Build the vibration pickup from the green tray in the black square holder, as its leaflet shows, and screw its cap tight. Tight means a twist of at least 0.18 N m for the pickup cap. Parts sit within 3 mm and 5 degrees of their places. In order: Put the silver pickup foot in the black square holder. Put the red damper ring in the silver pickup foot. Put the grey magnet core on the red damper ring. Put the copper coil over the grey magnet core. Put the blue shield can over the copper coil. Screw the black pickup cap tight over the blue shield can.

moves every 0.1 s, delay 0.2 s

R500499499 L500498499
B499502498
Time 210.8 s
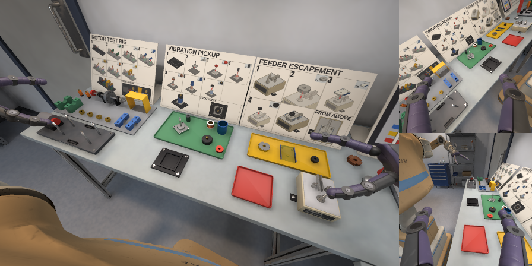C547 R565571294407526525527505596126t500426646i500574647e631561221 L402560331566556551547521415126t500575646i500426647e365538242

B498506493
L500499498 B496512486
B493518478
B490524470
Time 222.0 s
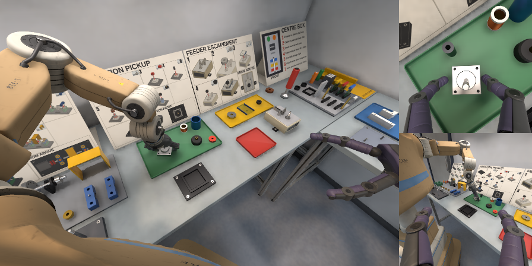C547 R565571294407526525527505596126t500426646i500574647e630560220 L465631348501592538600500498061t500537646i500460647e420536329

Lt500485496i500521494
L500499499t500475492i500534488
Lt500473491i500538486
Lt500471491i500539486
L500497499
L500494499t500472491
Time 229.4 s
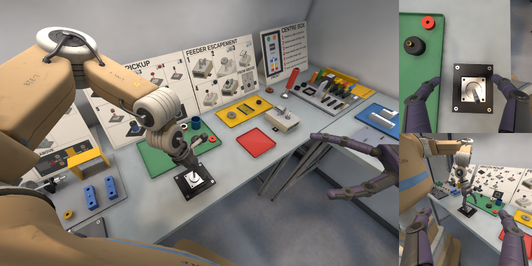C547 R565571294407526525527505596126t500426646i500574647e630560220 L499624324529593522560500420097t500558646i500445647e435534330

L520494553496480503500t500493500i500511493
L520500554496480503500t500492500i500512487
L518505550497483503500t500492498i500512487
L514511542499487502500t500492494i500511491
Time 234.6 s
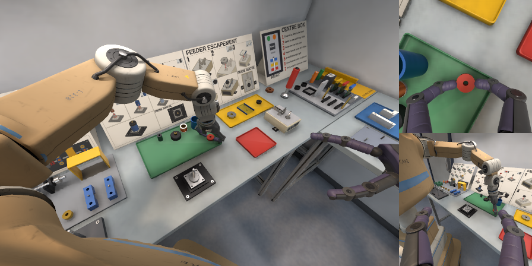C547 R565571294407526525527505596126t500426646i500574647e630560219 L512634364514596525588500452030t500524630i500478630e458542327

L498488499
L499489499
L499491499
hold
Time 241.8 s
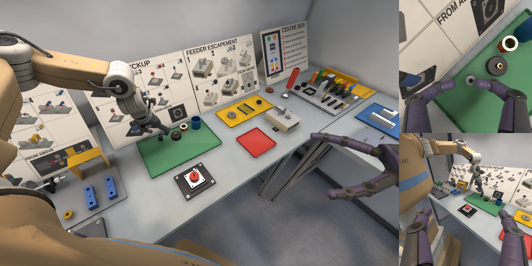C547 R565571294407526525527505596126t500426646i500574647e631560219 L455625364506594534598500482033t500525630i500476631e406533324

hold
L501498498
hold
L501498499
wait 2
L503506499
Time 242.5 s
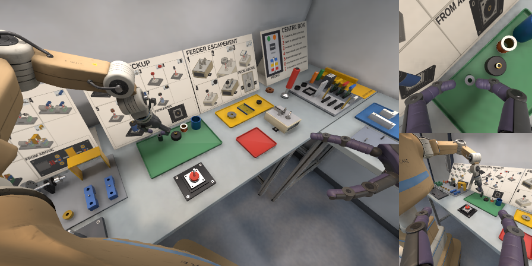C547 R565571294407526525527505596126t500426646i500574647e631560220 L456625364506594534598500482033t500525630i500476631e407533324

L507513500
L506515500
L502511499t500493500i500506500
L500507498t500487500i500512500
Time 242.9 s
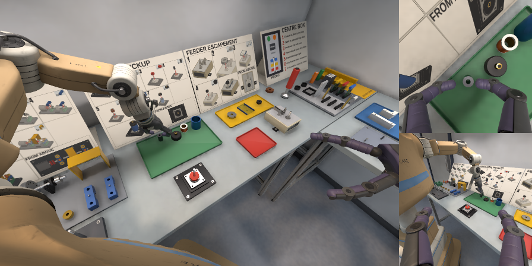C547 R565571294407526525527505596126t500426646i500574647e631560220 L457628364506594534598500482033t500525630i500476631e409534325

L499504498i500512500
Lt500503499i500501499
Lt500502498i500503497
Lt500498496i500507494
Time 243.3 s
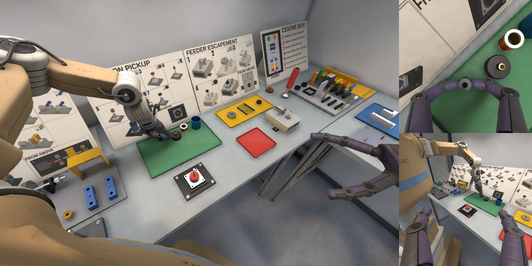C547 R565571294407526525527505596126t500426646i500574647e631560219 L458632364506594534598500482016t500516631i500483631e410536325

Lt500495497i500509495
L500496499t500493497i500510496
L500492499
L500487499t500493498
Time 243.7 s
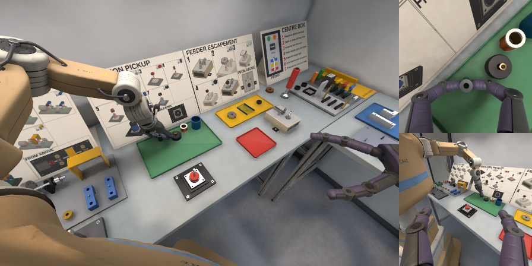C547 R565571294407526525527505596126t500426646i500574647e631560219 L458632364506594534598500482016t500518629i500485628e410537325

L500484499i500511496
L500484499t500493497i500511495
L499485499
L500490499
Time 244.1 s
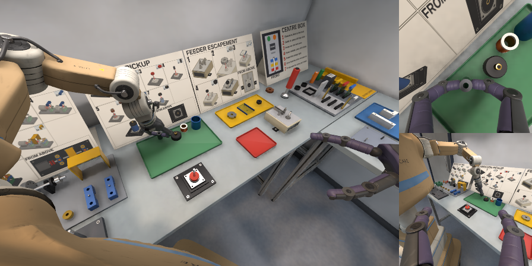C547 R565571294407526525527505596126t500426646i500574647e631560219 L458628364506594534598500482015t500517629i500485630e409534325

hold
hold
hold
L499496499
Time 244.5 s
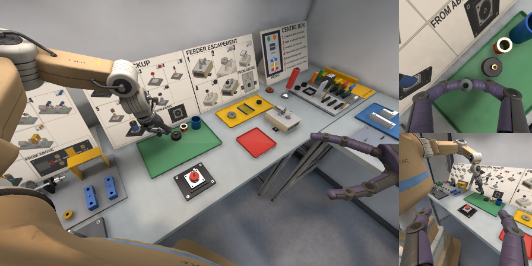C547 R565571294407526525527505596126t500426646i500574647e631560220 L458625364506594534598500482015t500517629i500485630e408533325

L500492498
L502490496
L504488493500501500500
L511485485500503500500
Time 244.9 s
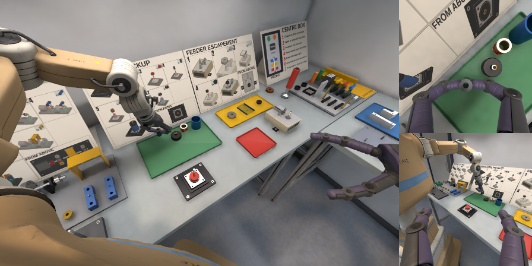C547 R565571294407526525527505596126t500426646i500574647e631560219 L458623364506594534598500482015t500517629i500485630e408532324

L518483476500506500500
L525483467500507500500
L529484462500508500500e522486506
L532485459500508500500
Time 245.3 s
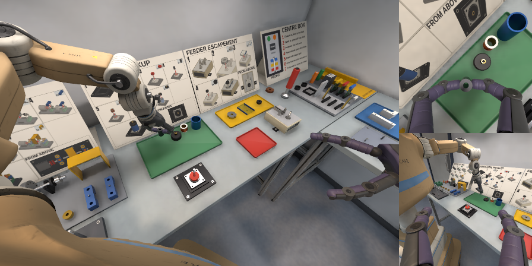C547 R565571294407526525527505596126t500426646i500574647e631560219 L462618358508594534597500478015t500517629i500485630e409529324

L532487460500508500500
L532489459499509500500
L532490459499510500500e541486503
L533492457500512500500e547481500
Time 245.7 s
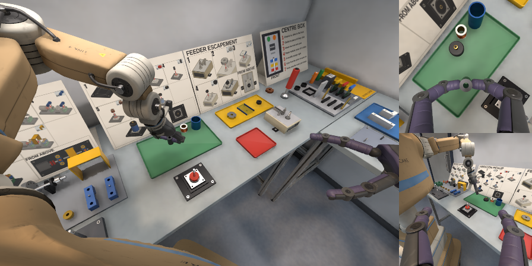C547 R565572294407526525527505596126t500426646i500574647e630560220 L475613342512593533594500467015t500517629i500485630e420524327

L531494458500513500500e548482496
L527498463499512500500
L522502470499511500500
L514505481499507500500
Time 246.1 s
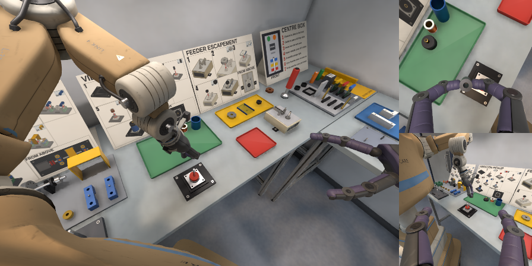C547 R565571294407526525527505596126t500426646i500574647e630560220 L489610325517593531587500452015t500517629i500485630e439517327

L506505491500504500500
L501503496
hold
hold
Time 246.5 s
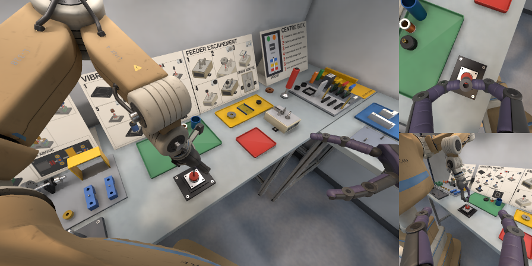C547 R565571294407526525527505596126t500426646i500574647e630560220 L496612317520594529582500442015t500517629i500485630e449517326

hold
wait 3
L498499500
L497499500
hold
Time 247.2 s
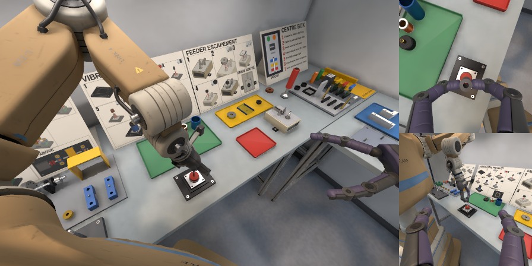C547 R565571294407526525527505596126t500426646i500574647e630560220 L496612316520594529581500442015t500517629i500485630e449518326

hold
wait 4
L499500499
L499501499
L499503499
